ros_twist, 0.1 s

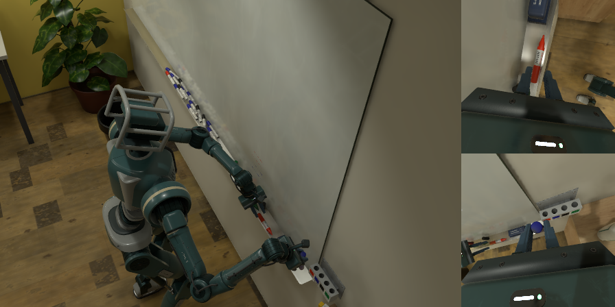R 429 -561 1051, 68 5 -73, -5 -99 -12, 23. L 470 -193 841, 28 -30 -91, -96 0 -29, 25. Base. Camera -232 -1250 2519, 32 62 -72, 90 -44 2

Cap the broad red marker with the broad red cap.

right_twist: {linear: {x: 0.087, y: -0.111, z: 0.027}, angular: {x: -0.32, y: -0.20, z: 0.12}}
right_gripper: {position: 0.000}
left_twist: {linear: {x: 0.003, y: -0.004, z: -0.001}, angular: {x: 0.00, y: 0.00, z: 0.00}}
left_gripper: {position: 0.025}
cmd_vel: {linear: {x: 0.000, y: 0.000}, angular: {z: 0.00}}
